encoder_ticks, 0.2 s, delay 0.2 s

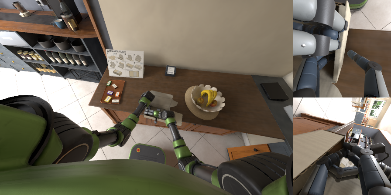R joints -21 -5 86 24 -56 -78, 448 80 69, 17 93 -34, -24 37 90, 0, tips 0 8 139, 12 9 147, -12 3 144. L joints -20 10 77 -27 -96 -74, 498 89 30, -1 -21 -98, 5 98 -21, 26, tips 0 22 144, 12 -22 145, -12 -21 145. Torso joints 764. Base. Camera 96 11 925, 51 9 -86, 18 -98 0
1808,1991,3024,2321,1411,1157,0,0,8,139,12,9,147,-12,3,144,1818,2164,2930,1745,958,1209,26,0,22,144,12,-22,145,-12,-21,145,764,0,0,2048

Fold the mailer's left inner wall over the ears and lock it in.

1802,1992,3009,2308,1417,1160,0,0,23,126,12,-20,132,-12,-17,133,1818,2166,2936,1745,951,1205,33,0,26,145,12,-26,146,-12,-25,147,763,0,0,2048
